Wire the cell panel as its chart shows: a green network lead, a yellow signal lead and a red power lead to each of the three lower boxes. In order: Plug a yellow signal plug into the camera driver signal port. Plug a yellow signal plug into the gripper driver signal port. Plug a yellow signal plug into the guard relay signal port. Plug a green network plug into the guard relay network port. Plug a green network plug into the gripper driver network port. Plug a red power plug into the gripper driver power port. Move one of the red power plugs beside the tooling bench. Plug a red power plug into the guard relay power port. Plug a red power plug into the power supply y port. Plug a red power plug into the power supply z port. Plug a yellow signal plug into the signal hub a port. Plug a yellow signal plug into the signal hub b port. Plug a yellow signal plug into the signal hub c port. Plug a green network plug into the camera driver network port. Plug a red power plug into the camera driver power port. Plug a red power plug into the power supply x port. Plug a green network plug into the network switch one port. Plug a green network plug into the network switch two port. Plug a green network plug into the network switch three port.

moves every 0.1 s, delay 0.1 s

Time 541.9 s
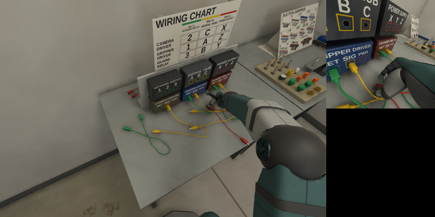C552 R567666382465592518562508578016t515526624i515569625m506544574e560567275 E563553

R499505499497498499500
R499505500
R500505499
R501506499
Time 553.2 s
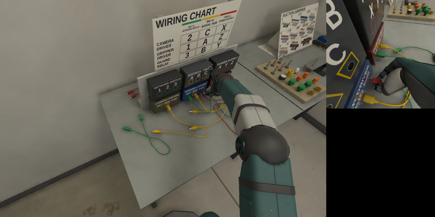C552 R561662397444576534582548531003t515535624i517560626m506545562e558582284 E563553

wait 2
R499499500
hold
R499499500
R499500500
hold
R499500501
Rt502523491i503474488
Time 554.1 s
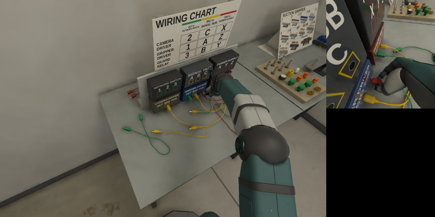C552 R561662397444576534582548531002t515535624i517560626m506545562e558583284 E563553

Rt502519493i502478491
R499499501501500500500
Rt502520493
R500500501500500500500
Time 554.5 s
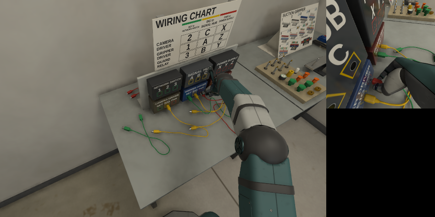C552 R560662398444575534582548531003t515535625i515560626m506545562e558583284 E563553

hold
R499500501t502522492i504477490
R499500502t503520493i504479492
R500500500t503522492i502475489
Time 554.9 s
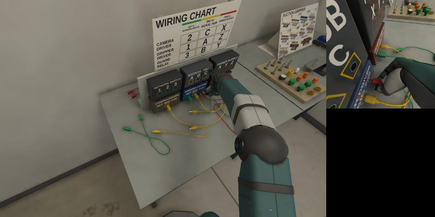C552 R560662398444575534582548531003t515535624i518560626m506545562e558583284 E563553

Rt503524491i499471487
hold
Rt504525490i503472487
Ri504473488
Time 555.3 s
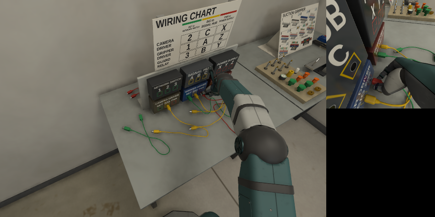C552 R561662398444575534582548531002t514535625i516559626m506545562e558583284 E563553

hold
Rt504524491i504475489
Rt503520493i502479491
R500499500
